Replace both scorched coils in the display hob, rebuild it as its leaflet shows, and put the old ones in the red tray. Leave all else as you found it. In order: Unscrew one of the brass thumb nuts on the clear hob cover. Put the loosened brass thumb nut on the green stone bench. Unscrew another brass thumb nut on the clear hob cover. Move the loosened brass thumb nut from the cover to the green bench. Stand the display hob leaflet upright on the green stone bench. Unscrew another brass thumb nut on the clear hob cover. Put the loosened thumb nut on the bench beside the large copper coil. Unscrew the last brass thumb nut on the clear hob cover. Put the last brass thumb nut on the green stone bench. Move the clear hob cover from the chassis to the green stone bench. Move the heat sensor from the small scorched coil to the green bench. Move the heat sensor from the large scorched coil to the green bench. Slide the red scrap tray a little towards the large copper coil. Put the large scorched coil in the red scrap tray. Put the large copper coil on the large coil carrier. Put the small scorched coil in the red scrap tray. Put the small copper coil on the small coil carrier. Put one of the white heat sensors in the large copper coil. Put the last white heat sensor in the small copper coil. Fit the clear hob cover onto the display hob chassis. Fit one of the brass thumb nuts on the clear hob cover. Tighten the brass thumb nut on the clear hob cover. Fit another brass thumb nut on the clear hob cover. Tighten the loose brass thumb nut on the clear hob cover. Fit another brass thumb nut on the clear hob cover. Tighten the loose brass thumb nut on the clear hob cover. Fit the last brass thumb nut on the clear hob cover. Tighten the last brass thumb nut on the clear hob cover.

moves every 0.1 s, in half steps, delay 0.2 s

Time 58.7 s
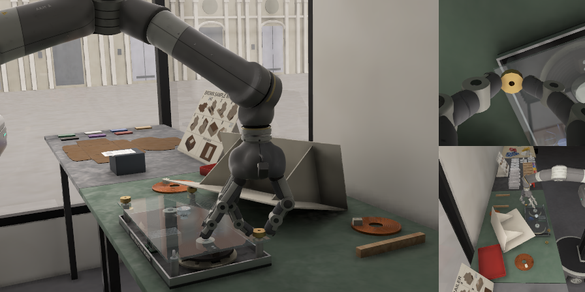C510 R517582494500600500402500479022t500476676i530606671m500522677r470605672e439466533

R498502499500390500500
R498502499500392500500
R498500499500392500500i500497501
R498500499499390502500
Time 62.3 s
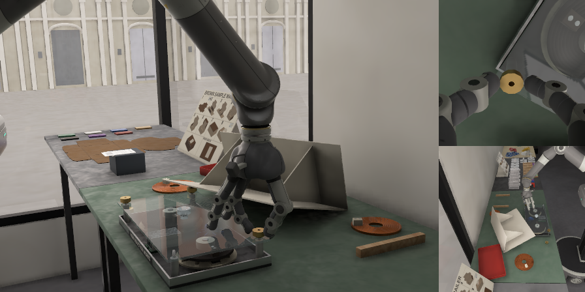C510 R517582494500600500431500572029t500473676i530596676m500526678r470602674e451441474

R500500500500614500500i500520487r500515489
R500500500500614500500i500516489r500510493
R500500500500614500500i500513490r500511491
R500500500500614500500i500509493r500509493
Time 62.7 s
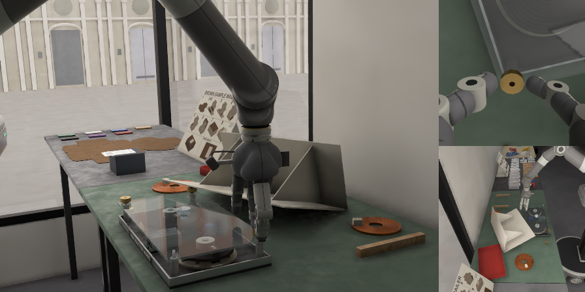C510 R517582494500600500511500599031t500472676i530614665m500526678r470615665e450441483

R500500500500614500500i500506495r500507494e491504551
R500500500500614500500
R499500502500614500500i500502499
R500500500500612500500r500501499
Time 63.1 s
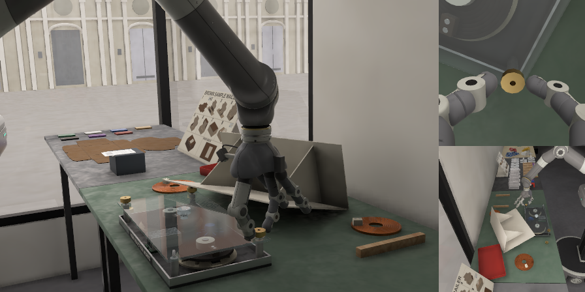C510 R517582494500600500584500554031t500471676i530623658m500526678r470624658e448442494

R500500500500612500500
R500500500500614500500
R500500500500614500500
R500500500500614500500e487522554
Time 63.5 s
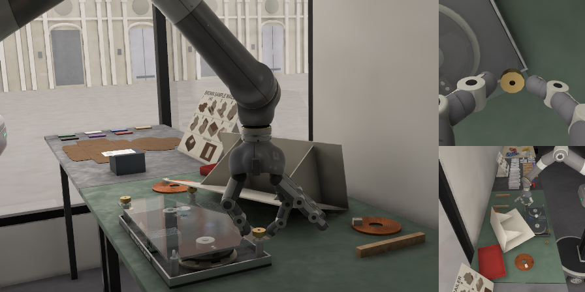C510 R517582494500600500595500468031t500471676i530625657m500526678r470625657e446444504

R498502499500614500500
R499502502500612500500
R500500500500612500500
R500500500500614500500
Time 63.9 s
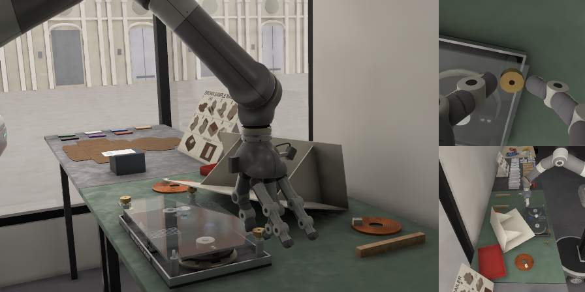C510 R517582494500600500535500406031t500471676i530624657m500526678r470625657e444450515

R500500500500614500500
R500502500500612500500
R500502500500612500500
R500500500498610499500e487544545
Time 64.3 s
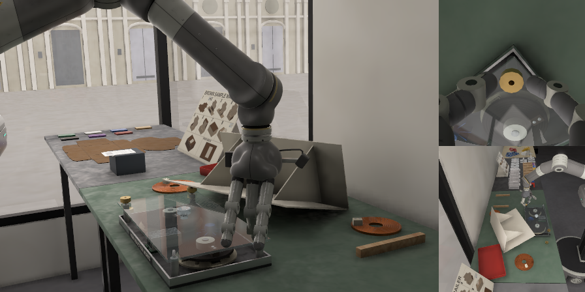C510 R517582494500600501450501414031t500471676i530624657m500526678r470625657e442457525

R500500500500608500500
R500502500500608500500
R499502497500606500500
R500502500500604500500
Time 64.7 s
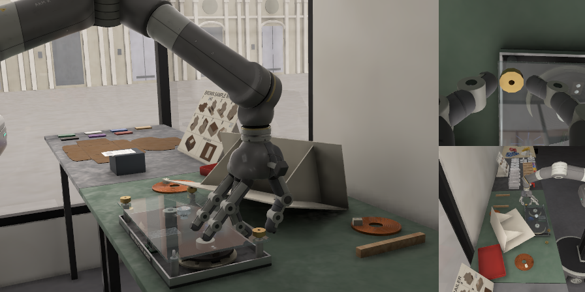C510 R517582494500600500402500482031t500471676i530624657m500526678r470625657e439466534

R500500500500576500500
R500500500500532500500
hold
hold
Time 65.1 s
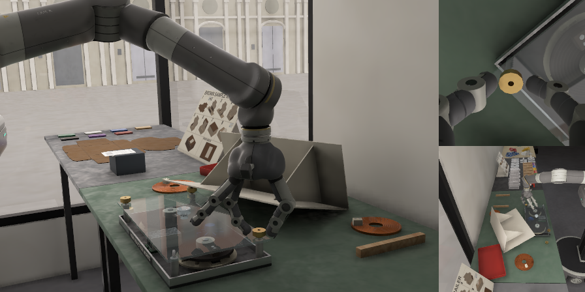C510 R517583494500600500407500536031t500471676i530624657m500526678r470625657e438473538

Rt500501500
Rt500506500m500496500
hold
Rt500505500m500496500
Rt500502499m500499500
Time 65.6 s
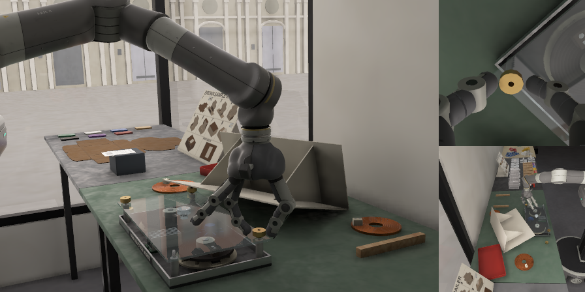C510 R517583494500600500407500536027t500474676i530624657m500524678r470625657e438473538

Rt500505498i500499501m500494498r500498502
Rt500509497i500495504m500488496r500493506
Rt500512496i500492507m500485495
Ri500493506r500492506
R500500500500472500500t500512496i500492506m500485495r500492506e501498498
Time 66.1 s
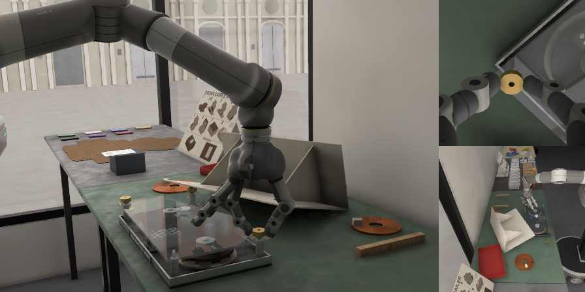C510 R517583494500600500407500535023t500476676i530620661m500522677r470619662e438473538

R500500500500428500500i500491506r500492506
R498500499500400500500i500493505r500492505
R498500499500392500500i500492505r500492505
R498500499500390500500i500492505r500492505
